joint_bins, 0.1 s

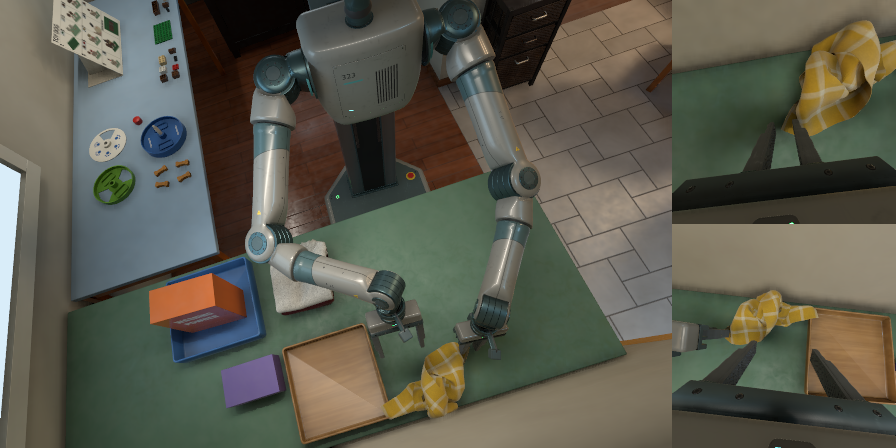R joints 67 23 -67 85 47 -87 54, 775 -116 180, 42 0 -91, 1 -100 0, 100. L joints 64 10 -68 47 59 -68 34, 816 82 29, 24 -14 -96, -3 -99 13, 32. Torso joints 776. Base. Camera 843 -139 1244, -40 -6 -91, 23 96 -16

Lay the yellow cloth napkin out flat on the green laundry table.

128 128 128 128 128 128 128 199 128 127 128 126 128 129 127 63 128 128 128 128
